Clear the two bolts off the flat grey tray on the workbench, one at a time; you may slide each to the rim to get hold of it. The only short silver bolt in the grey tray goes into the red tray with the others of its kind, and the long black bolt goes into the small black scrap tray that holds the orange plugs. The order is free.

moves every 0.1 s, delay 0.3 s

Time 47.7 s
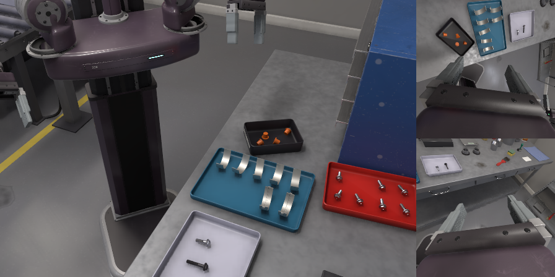C539 R387631423542549424432462438094e363534468 L526612488501590457430470435094e479511529

hold
L502500499
L508500494500501498500
R501499500 L517499486499502494500
L527500476499503491500
L536501465499504488500
L541502453499505485500
L542504440499505482500
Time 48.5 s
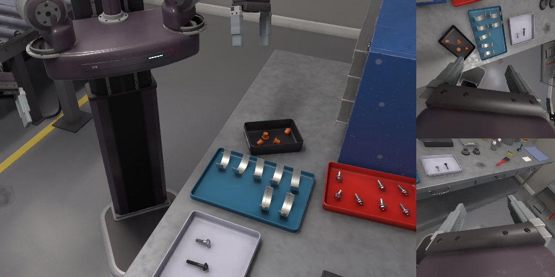C539 R387631423542549424432462438094e363534468 L532612484506590457427474437094e482511528

L538507430499505480500
L529509421499506479500
L515513416501505478500
L499518414502504477500
L481522416503504477500
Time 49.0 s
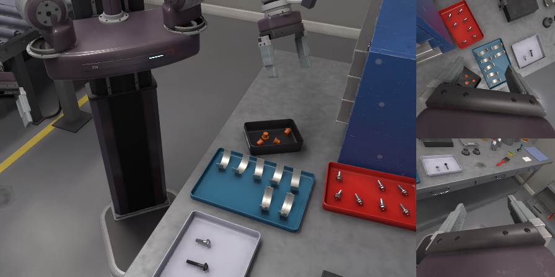C539 R388631423542549424432462438094e363534468 L553616453528585456417499445094e500515514

L463526425505504478500
L448528437503500481500
L439526449496491488500
L433522459486482497500
L433518469480477505500
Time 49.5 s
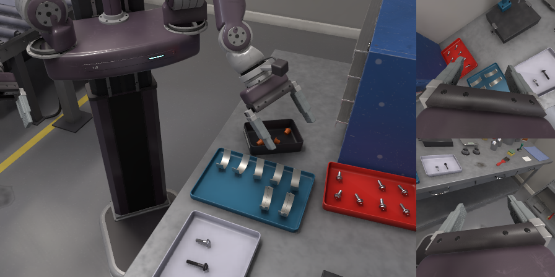C539 R388631423542550424432462438094e364534468 L545630410556572460420536453094e501531479

L435518479479476509500
L441518489481479509500
L448517496485483508500
L458514501489487507500
L470511503493491505500
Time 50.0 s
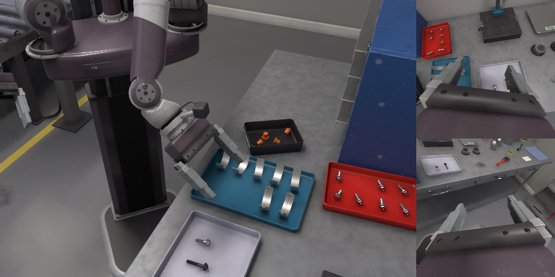C539 R387631423542550424432462438094e364533468 L507642392570563466447514416094e473555459

L484506503496495503500
hold
L500500502
hold
hold
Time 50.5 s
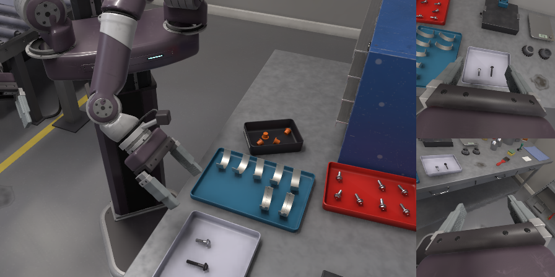C539 R387631423542549424432462438094e364533468 L492647392570564469460500408094e464561457

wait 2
L501498502
L501498503
hold
L501499502
hold
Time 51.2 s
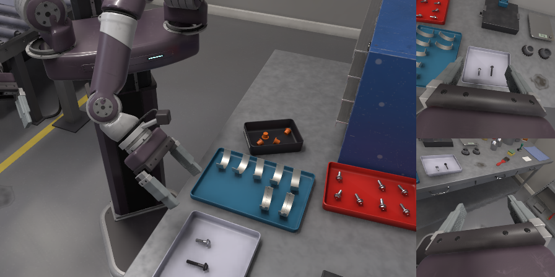C539 R387631423542549424432462438094e364534468 L493647392570564469460500409094e464560458

hold
R500500502 L501500501
R500505502e499506500 L500505501e500506500
R501512501e500514500 L500512502e500513500
R501519501e500520499 L501519502e500520500
R501524501e497525498 L501524501e500524499
R501525501e497526498 L501526501e499525499
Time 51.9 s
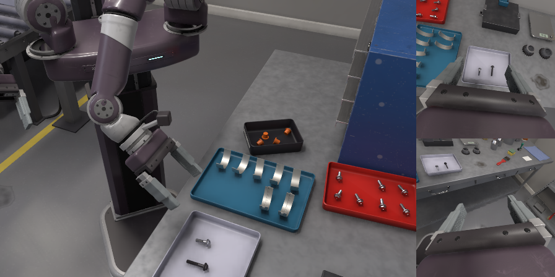C539 R387633423542549424432462438094e363535468 L493649392570564469460500409094e464561458

R500523501e498524499 L500523501e499524499
R500521502e499522500 L500521501e500522500
R501520502e500522500 L500520502e500521500
R501520502e501521500 L501519502e500521501
R501519501e501520501 L501519501e500521501
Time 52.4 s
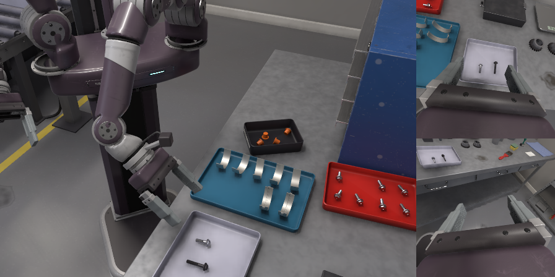C539 R387646423542549424432462438094e362548467 L493662392570564469460500409094e464574457

R501519501e501520501 L501519501e500521500
R501514501e504515503 L500514501e500517501
R500507502e504508503 L500507502
hold
hold
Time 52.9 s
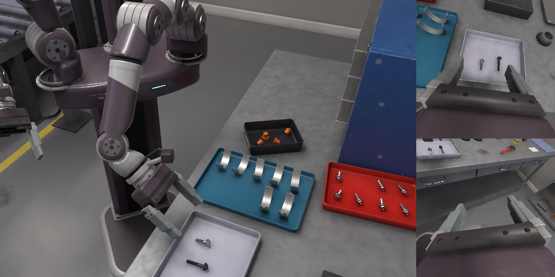C539 R387658423542549424432462438094e363560468 L493674392570564469460500408094e464587458

hold
hold
R501499501 L510504499500500500460
L518509498500500500460
L519516498500499500460
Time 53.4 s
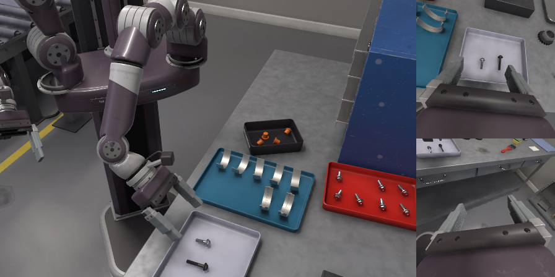C539 R387658423542549424432462438094e363561468 L493674392570564469460500409094e464587458

L516520498500499500481
L510520499
L505518500
L501515501
L500511501
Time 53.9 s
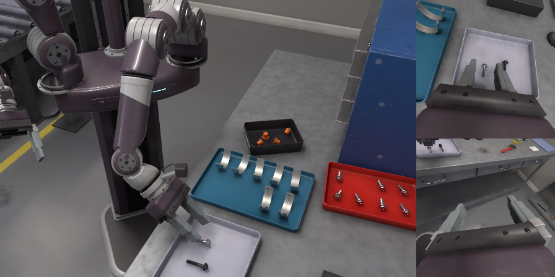C539 R388658423542550424432462438094e364561468 L501683391571564470461501408041e469594454

L500507501
L501504501
hold
hold
L500499501499500500460
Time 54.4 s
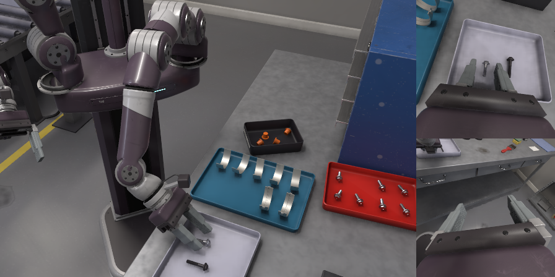C539 R387658423542549424432462438094e364561468 L501689391571564470461501408041e468599453

L500499501499500500460
L500500502500500500470
hold
hold
L501499501
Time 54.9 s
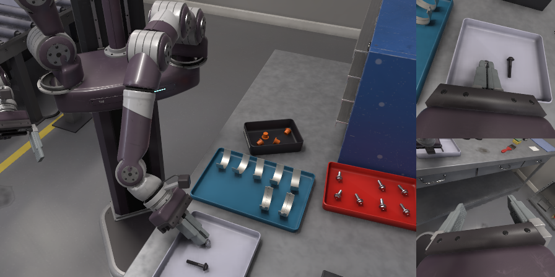C539 R387658423542549424432462438094e364561468 L501689391571564470461500408006e468599453

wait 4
L500499500
hold
hold
hold
L503490502
L506479504
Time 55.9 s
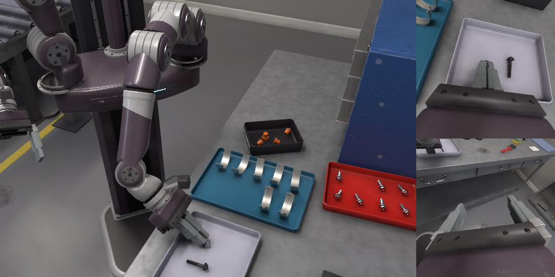C539 R387658423542549424432462438094e364561468 L501689390571564470461500408006e468599453

L515472509500498500500
L525469514500496500500
L535471518500494500500
L541476522500493500500
L545481524501492500500
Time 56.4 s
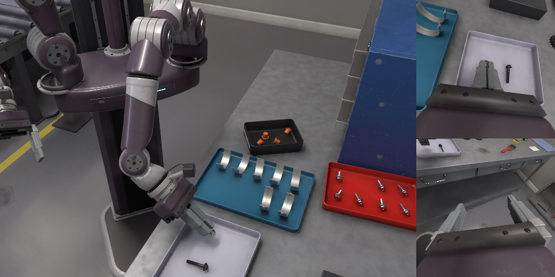C539 R387658423542549424432462438094e364561468 L505680393571564471462500408006e470592455

L547484524501492500500
L548487525500492500500
L548490525500491499500
L548492525500491499500
L549494526500492500500
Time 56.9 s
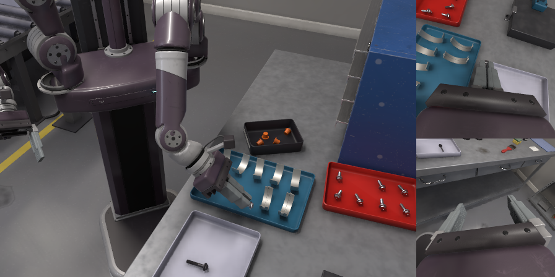C539 R387658423542549424432462438094e363561468 L528669404574565480474500404006e483579460

L549496526500492500500
L548497525500491499500
L547498525500491499500
L547499525500492500500
L548501525500492500500
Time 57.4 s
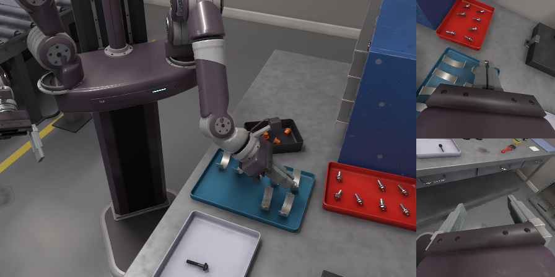C539 R388658423542549424432462438094e363561468 L557666419576565493491500400006e500575465

L548502525500491499500
L547504525500491499500
L547506525500491499500
L544509523499491499500
L538512520499492499500
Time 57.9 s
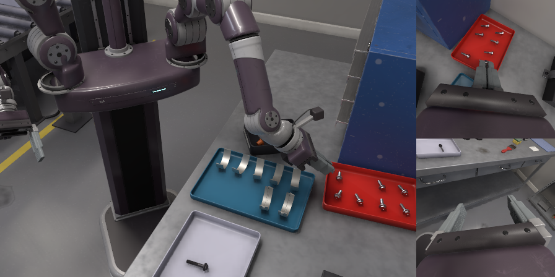C539 R388658423542549424432462438094e363561468 L580667430576565504505501400006e512577468

L528513515500493500500
L517513510500494500500
L508509505
hold
hold
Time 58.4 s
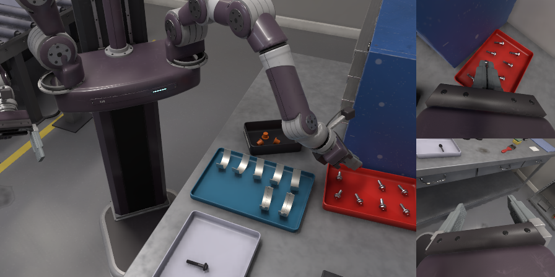C539 R388658423542549424432462438094e363561468 L599674441574565516520500402006e526585470

hold
hold
hold
L499499500
hold
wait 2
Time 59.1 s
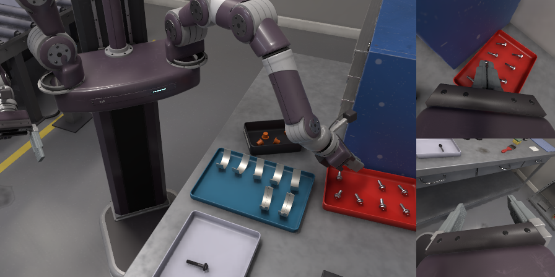C539 R388658423542549424432462438094e363561468 L601675441575564517522500402006e527588470

L508505502
L516511503
L515516503
L509518503
L503517502
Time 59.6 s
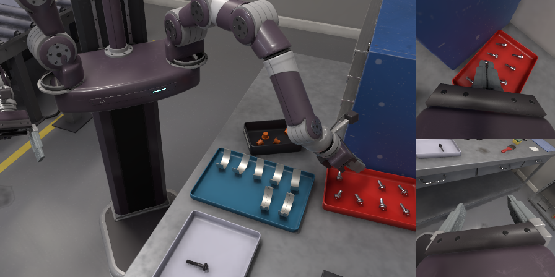C539 R388658423542549424432462438094e363561468 L604678442574565517522500402006e529591470

L500515501
L500512500
L499510501
L500506501
L500504501
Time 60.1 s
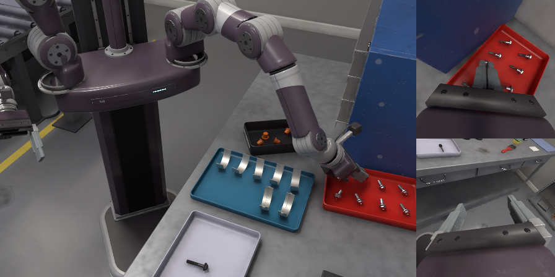C539 R388658423542549424432462438094e363561468 L606687442575564517522500402006e532599469

L499502501
L499501501500500500515
L499500501500500500508
hold
hold
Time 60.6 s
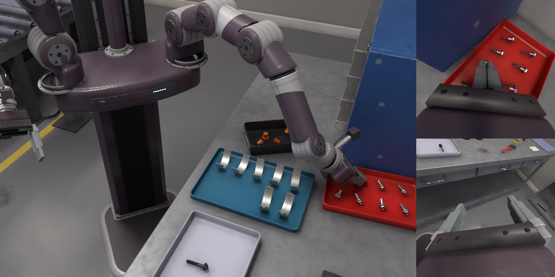C539 R388658423542549424432462438094e363561468 L606689442575564517522500402011e532601469

hold
hold
hold
hold
L497489500
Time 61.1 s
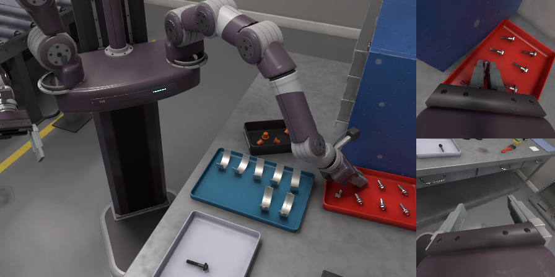C539 R388658423542549424432462438094e363561468 L606689442575564517522500402014e532601469

L493478497
L483471492500502500500
L472470487500504500500
L463472482500505500500
L456476479500506501500
L453482477500507501500
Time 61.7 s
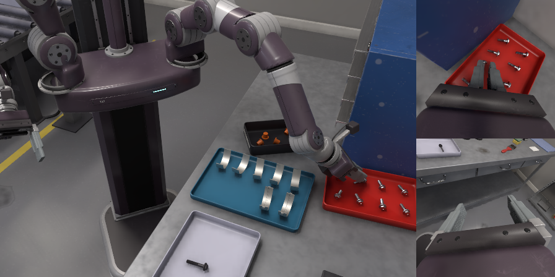C539 R388658423542549424432462438094e363561468 L601680439575564515519500402014e527591469

L452486476500508501528
L452489476500508502500
L451490476500507502500
L450492475500508501500
L450494475500508501500
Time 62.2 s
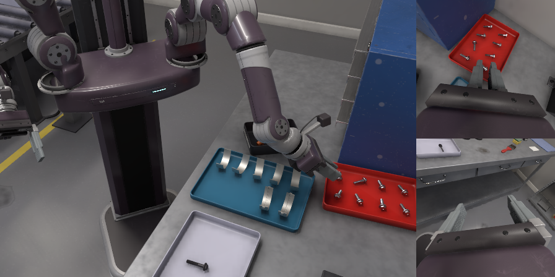C539 R388658423542549424432462438094e363561468 L579670428576565505507500400032e514581467

L449495474500508501500
L450496475500508501500
L450498475500509502500
L450499474500509502500
L450499474500509501500
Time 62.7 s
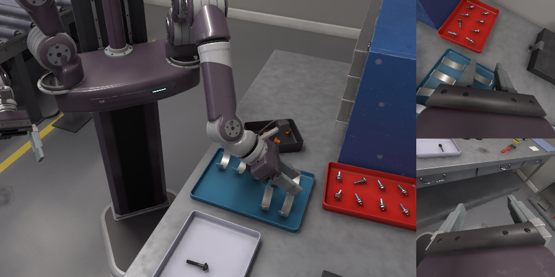C539 R388658423542550424432462438094e364561468 L550666413575566493491500400042e495577463

L450500475500509501500
L449502475500509501500
L449503475500509501500
L450504474500509502500
L451506475500510502500
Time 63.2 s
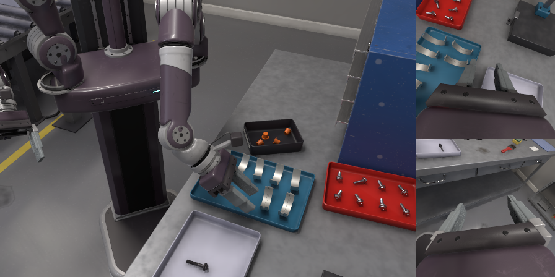C539 R387658423542550424432462438094e364561468 L525666400572567483477500403042e483579460

L454508477500510501500
L459510479499510501500
L469513484499509501500
L480513490500507501500
L490508495500504501500
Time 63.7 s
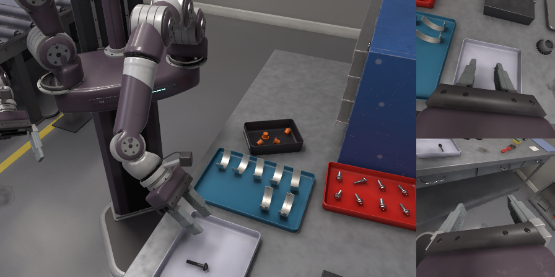C539 R387658423542550424432462438094e364561468 L496670384567569471459501409042e468589456

hold
hold
hold
L500499501
L501500500
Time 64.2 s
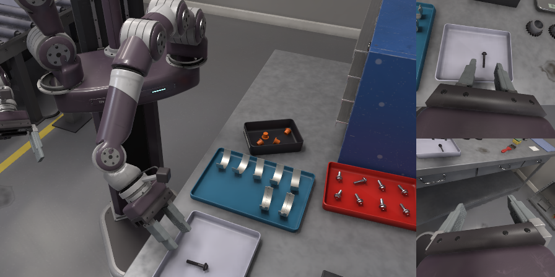C539 R387658423542549424432462438094e364561468 L489674380563569466452500412042e465593455

L507501497
L514503494
L519509492
L520513490499499500500
L517516492
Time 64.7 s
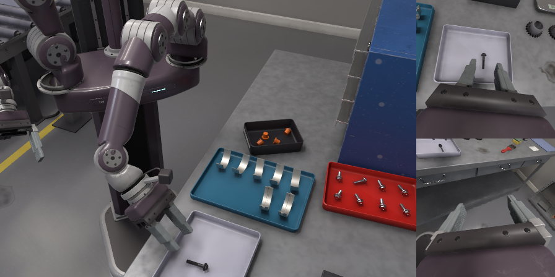C539 R387658423542549424432462438094e364561468 L491675379563570466452500412042e466594455

L512516495
L507516498500500500500
L503514500
L501512501
L500510501
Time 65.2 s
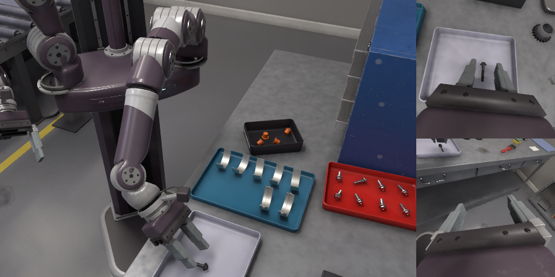C539 R387658423542550424432462438094e364561468 L499683375564570466453500412042e471603451

L500507501
L500503501
hold
hold
L501499501500500500460
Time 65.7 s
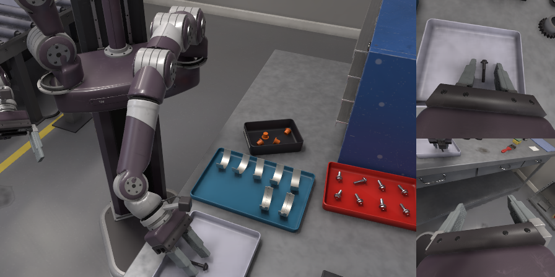C539 R387658423542549424432462438094e364561468 L499689374564570466453500412042e471609450

L501499501500500500460
L500500501500500500475
hold
hold
hold
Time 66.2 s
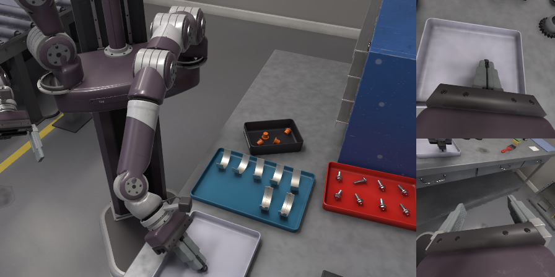C539 R387658423542549424432462438094e364561468 L499689374564570466453500412006e471609450

L502490504
L504480507500499500500
L508472516500496500500
L513469528500492500500
L518470538500488500500
L522476545501485501500
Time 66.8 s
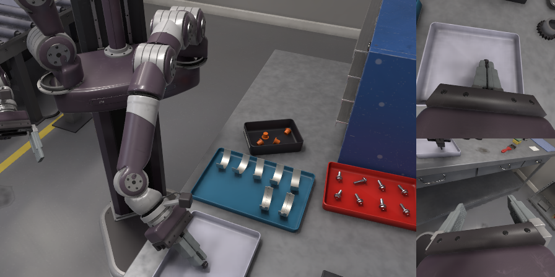C539 R387658423542549424432462438094e363561468 L500684376564570467454500411006e472601452

L524481549501483501500
L525484550501483500500
L525487551501483500500
L524490551501482500500
L524492552501482500500
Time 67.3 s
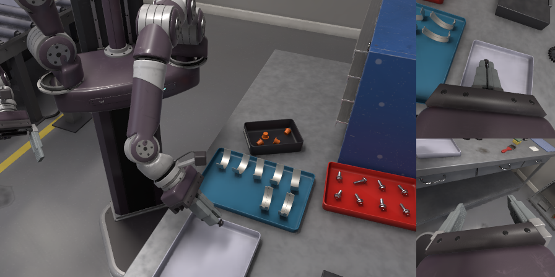C539 R387658423542549424432462438094e363561468 L510671398569570482476499403006e476581460

L524493552501482501500
L525494552501482501500
L524496552501482500500
L524497552501481500500
L524498553501481500500
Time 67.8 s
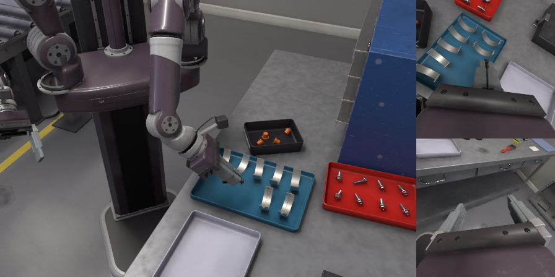C539 R387658423542549424432462438094e363561468 L523667425570571504507499400006e483571467

L524499552500481500500
L523500551500481500500
L522501551501481501500
L522502550501481501500
L521503547500482500500
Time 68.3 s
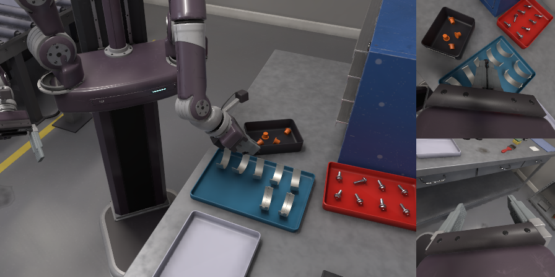C539 R387658423542549424432462438094e363561468 L535666452565571527539499408006e493566474

L520504545500482500500
L517505539500483500500
L514506533500484500500
L509506523500487500500
L505505513500491500500
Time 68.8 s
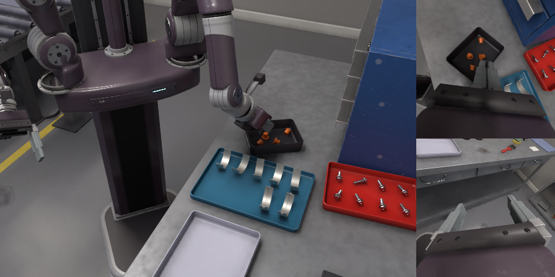C539 R388658423542549424432462438094e363561468 L546668477551572547567500426006e505565480

L502503506500495499500
hold
L500499501500500500500
hold
Le504497491
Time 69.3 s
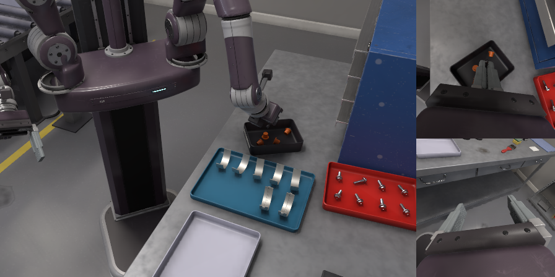C539 R388658423542549424432462438094e363561468 L550671485542572555579500439006e509567481

Le504497491
Le503498492
hold
hold
L507504511
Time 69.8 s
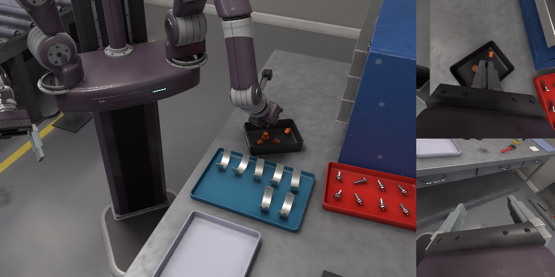C539 R388658423542549424432462438094e363561468 L550671485542572555579500439006e510566480

L515508521
L515512521500500500500
L511515516
L506517509
L502518504
L500516501
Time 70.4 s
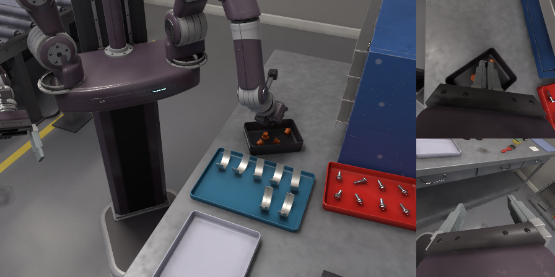C539 R388658423542549424432462438094e363561468 L555675493542572555580500439006e514568482

L500514501
L500512500
L500510501
L500507500
L500504501
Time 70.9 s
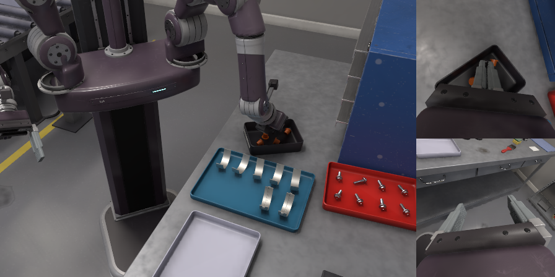C539 R388658423542549424432462438094e363561468 L556685494542572555579500439006e519577479

L500502501
L500501501500500500514
L500500500500500500508
L500499500
hold
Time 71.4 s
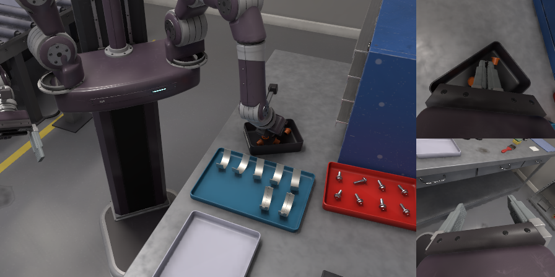C539 R388658423542549424432462438094e363561468 L556687494542572555579500439020e519579478

hold
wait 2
L499489501
L499477500500500500540
L496466497500500500540
L493459493500500500540
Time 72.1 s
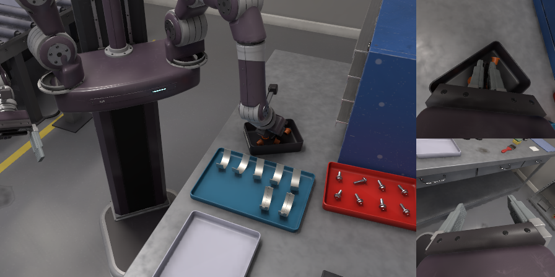C539 R388658423542550424432462438094e363561468 L556685494542572555579500439014e519577479

L488460486500500500540
L484464480
L484473481
L487482485
L493491492
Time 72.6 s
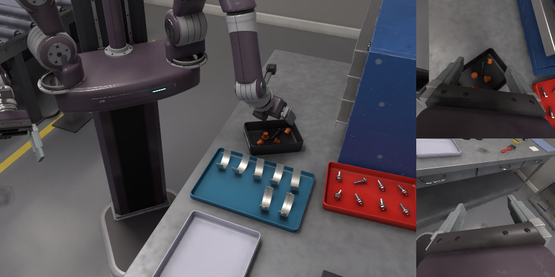C539 R388658423542549424432462438094e363561468 L551666488543572554579499439094e509562484

L498497498
hold
hold
hold
hold
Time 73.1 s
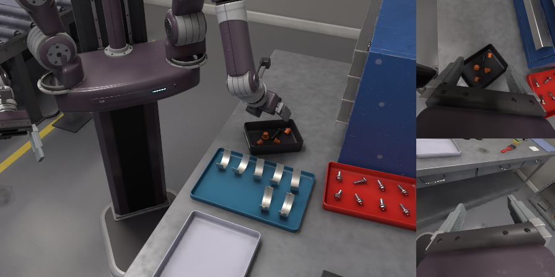C539 R388658423542549424432462438094e363561468 L547661483543572555579500439094e506560484

hold
hold
hold
hold
hold
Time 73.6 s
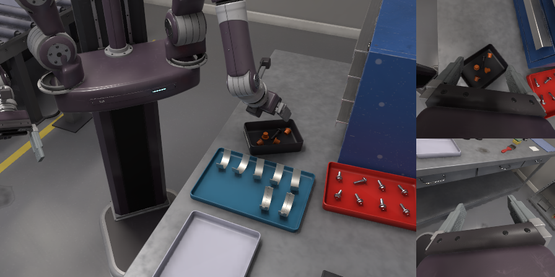C539 R388658423542549424432462438094e363561468 L547661483542572555579500439094e506560484

hold
hold
hold
hold
hold
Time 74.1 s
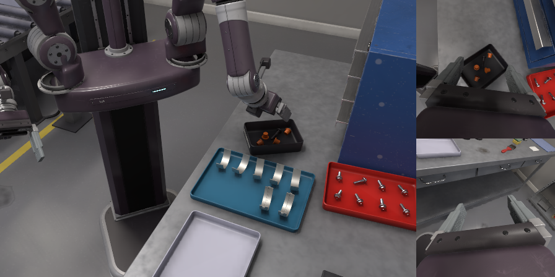C539 R388658423542549424432462438094e363561468 L547661483542572555579500439094e506560484

done
